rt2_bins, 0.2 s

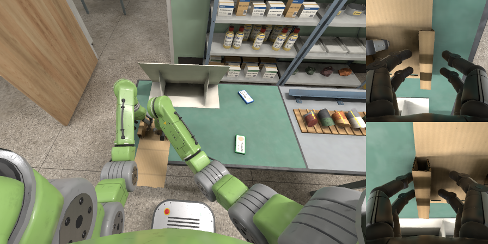R 484 111 885, 17 -1 -99, -2 100 -1, 61, tips 18 -29 147, 18 48 149, -18 29 147, -18 -28 146. L 496 244 902, -1 -3 -100, 1 100 -3, 52, tips 18 33 147, 18 -34 146, -18 -35 147, -18 34 147. Base. Head 4 58. Camera 101 6 1593, 53 4 -85, 7 -100 0

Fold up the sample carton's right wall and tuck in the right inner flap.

0 128 127 148 130 132 123 121 128 126 128 128 123 127 128 130 128 128 126 128 128 129 122 131 129 128 170 128 124 128 128 132 128 128 132 128 128 124 128 128 128 128 128 128
